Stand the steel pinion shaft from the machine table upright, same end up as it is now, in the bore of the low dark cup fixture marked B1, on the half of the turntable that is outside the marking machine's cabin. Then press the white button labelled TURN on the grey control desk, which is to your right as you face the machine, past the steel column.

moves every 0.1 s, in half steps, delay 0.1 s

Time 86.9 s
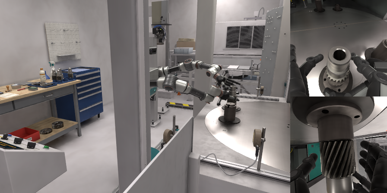C516 R673631680579541546450499587096t500442645i523556647m500556647r477556647e544588649 L673608681556545430422500438067t500543645i523405635m500458647r477402633e608575797

hold
Li500498498
R496498498 L498498501
R492496496 L497498502i500499499
R486492493 L496496505i500497498
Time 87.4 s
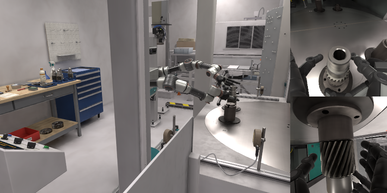C516 R672630680579541546450499587097t500442645i523556647m500556647r477556647e543588649 L673608681556545430422500438068t500544645i523400631m500458647r477398629e608575797

R481488489 L494494509
R475488488 L491492511i500499498
R471486485501502502500 L489492512
R466484484 L488490515e494472513
R462480482499502503500 L486490519i500500501e494470516
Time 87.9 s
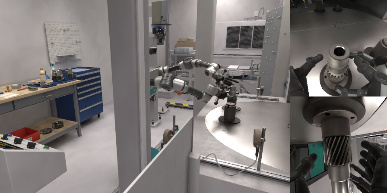C516 R666627676579541545451498587097t500442645i523556647m500556647r477556647e538585644 L671607684556545430422500438068t500544645i523398629m500458647r477398629e608572800

R456480481499504503500 L484488520i500499500
R452478482501506502500 L484486523
R450476478502506503500 L482486524
R447478478501508504500 L480486525
R442476481501508504500 L478486529
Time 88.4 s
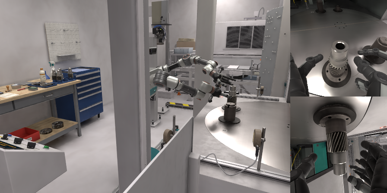C516 R653621671580543541456497590097t500442645i523556647m500556647r477556647e525578636 L666603690556545430422500438068t500544645i523398630m500458647r477398629e606563807

R440476482502510506500 L479484533
R437474481502512506500 L479484533
R435474481503514508500 L480484535
R433476482503514508500 L478484536
R431476483503516508500 L477484537
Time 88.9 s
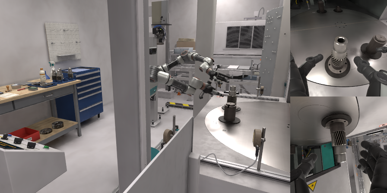C516 R635614665583547532467493594097t500442645i523556647m500556647r477556647e508568630 L661599699556545430422500438068t500544645i523399630m500458647r477398629e603555816

R430476484504518509500 L476484540
R428478485502520511500 L477484544e493484548
R425480488502522513500 L475482545e496492553
R426482489503524512500e430496489 L477482544e494492552
R426482489503526512500e435510485 L478486546
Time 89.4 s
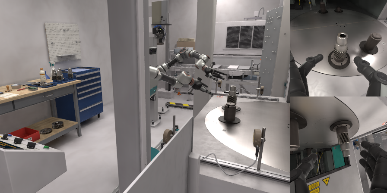C516 R615608661583553518486488598097t500442645i523556647m500556647r477556647e488559628 L654594711556545430422500438068t500544645i523399630m500458647r477398629e601550828

R427484488503528515500e440516485 L477486544
R427486488503528515500e448522486 L477486549
R430486489503528515500e455526487 L479486552
R430488489505530516500e463526488 L479486552
R431490486505532516500e469526489 L479486552
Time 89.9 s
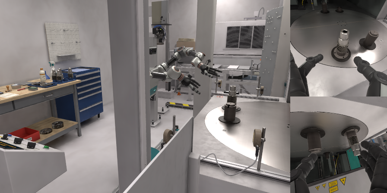C516 R595604658578562499514484598097t500442645i523556647m500557647r477556647e472565624 L648590725556545430422500438068t500544645i523399630m500458647r477398629e597546843

R433492482504532517500e477526491 L478486550
R433494482504534517500e483524492 L480488549
R436496483504534517500e486518493 L481490551
R439498480504534517500e491508497 L481490551
R441500479504534517500e494506499 L481488551e493526558
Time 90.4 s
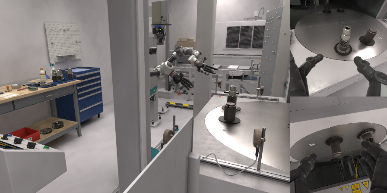C516 R576603653566572480545484588097t500442645i523556647m500557647r477556647e465573621 L642587739556545430422500438068t500544645i523399630m500458647r477398629e593546858

R443500480505534516500 L483490550e496536560
R448502479505532516500 L484492549e490528554
R450502478504532517500 L483490547
R451504477504532517500 L482492545
R456504477504530514500 L484492542
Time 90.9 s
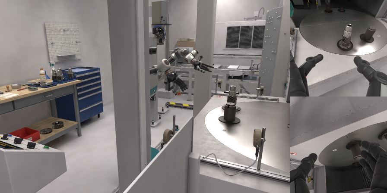C516 R560604647547581466571488570097t500442645i523556647m500557647r477556647e461573621 L637584753556545430422500438068t500544645i523399630m500458647r477398629e589553874

R460504476504528514500 L488494539
R463506477504526514500 L488494537e491530537
R467506476503524512500 L490494533e496536534
R471506478502522511500 L491496530
R475506480502520511500 L492496527
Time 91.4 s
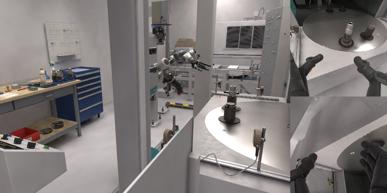C516 R549605641529587460586494550097t500442645i523556647m500557647r477556647e459573622 L634582763556545430422500438068t500544645i523399630m500458647r477398629e586561884

R478504481503518508500 L494496523
R481504486503514508500 L496498519
R486504490502510506500 L496498515
R492502491501508504500 L497498509
R494500494
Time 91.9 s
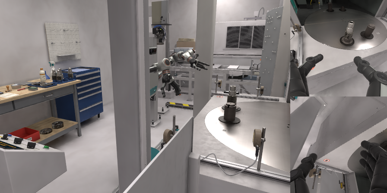C516 R544607637518590459592499538097t500442645i523556647m500557647r477556647e459574621 L632581769556545430422500438068t500544645i523399630m500458647r477398629e584565890

L500500500
hold
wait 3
R502500499
hold
hold
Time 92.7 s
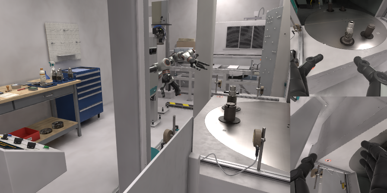C516 R543607636517590459593499537097t500442645i523556647m500557647r477556647e459574621 L632581769556545430422500438068t500544645i523399630m500458647r477398629e584566890

hold
Rt500510503i500496502m500496502r500496502
Rt500536507i500484507m500484507r500485505
Rt500561503i500469509m500469509r500466509
Rt500578490i500463507m500463507r500457506
Rt500572477i500468503m500468503r500466503
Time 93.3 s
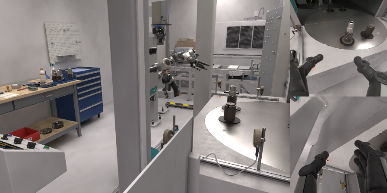C516 R543607636517590459593499537043t500478653i523538655m500539655r477537655e459574621 L632581769556545430422500438068t500544645i523399630m500458647r477398629e584566890

Ri500481500m500481500r500481500
Rt500525485i500492500r500497500
Rt500511492i500492497m500480496r500499498
Rt500504495i500489488m500469485r500494489
Rt500489501i500491470m500474469r500494470
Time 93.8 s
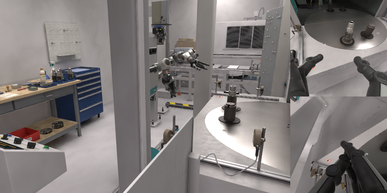C516 R543607636517590459593499537000t500519644i523511655m500529657r477512655e459574621 L632581769556545430422500438068t500544645i523399630m500458647r477398629e584566890

Rt500482501i500502461m500484459r500501458
Rt500482501i500509468m500487459r500507465
Rt500481504i500510481m500486467r500507484
Ri500504492r500505497
Ri500503497m500501495r500502497
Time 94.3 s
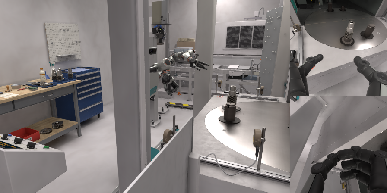C516 R543606636517590459593499537000t500501645i523509611m500513612r477509611e459574621 L632581769556545430422500438068t500544645i523399630m500458647r477398629e584566890

R503500501t500499499i500502498m500500498
Rt500499501 B500500496
R500500500m500499499 B500500487
B500500475
B500500463
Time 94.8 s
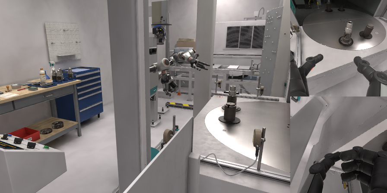C516 R540606635516590458594500535000t500499644i523511608m500513609r477511608e457574622 L632581765554545429420500440068t500544645i523399630m500458647r477398629e586566889

Rm500499500 B500500453
Rt500501501 B500500445
Rm500499500 B500500438
L500500500 B500500432
Rt500501500 L500500500 B500500427
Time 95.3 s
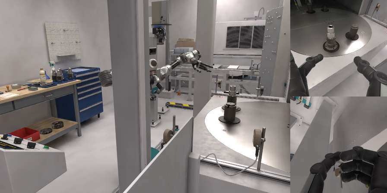C516 R510606626507590456599499515000t500499645i523511608m500512609r477511608e428574629 L627581735538546420410500457068t500544645i523399630m500458647r477398629e605566868

B500500424
B500500423
B500500424
B500500426
B500500430
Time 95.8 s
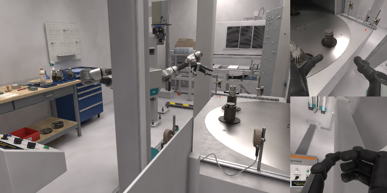C516 R466607624494590456599499486000t500500645i523511608m500511609r477511608e389574651 L609581695513546412401500485068t500544645i523399630m500458647r477398629e626566829

B500500436
B500500444
B500500452
B500500461
B500500472
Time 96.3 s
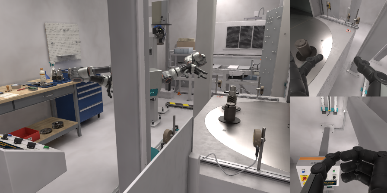C516 R433607632485590458593499464000t500500645i523511608m500511609r477511608e362574677 L588581669494546411400500507068t500544645i523399630m500458647r477398629e634566794

B500500483
B501499493
B505495499
B512486501
B520476501
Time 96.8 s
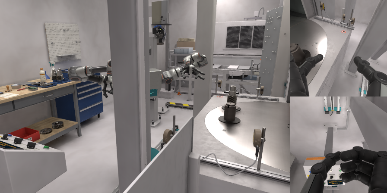C516 R426606633483589459592499460000t500500645i523511608m500511609r477511608e356574683 L583581664490545411401500511068t500544645i523399630m500458647r477398629e635566784

B527468500
B533461499
B537457499
B540453500
B541452500
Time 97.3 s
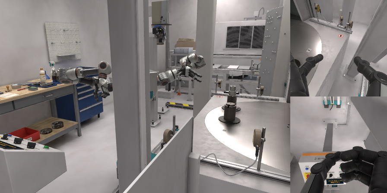C516 R413606609483590459592499460000t500500645i523511608m500511609r477511608e345574662 L570581640490545411401500512068t500544645i523399630m500458647r477398629e624566763

B540453500
B538455500
B535459500
B529466500
B522473500
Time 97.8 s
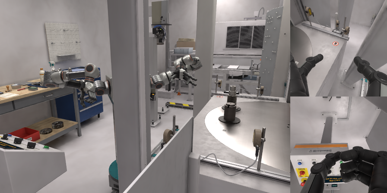C516 R398607580483590459592499460000t500500645i523511608m500511609r477511608e329574632 L555581611490546412401500511068t500544645i523399630m500458647r477398629e608566733

B515482500
B508491500
hold
hold
hold
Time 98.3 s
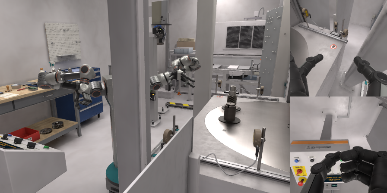C516 R394607573483590459592499460000t500500645i523511608m500511609r477511608e324574622 L551581603490546412401500511068t500544645i523399630m500458647r477398629e602566723

hold
hold
R499502498
hold
hold
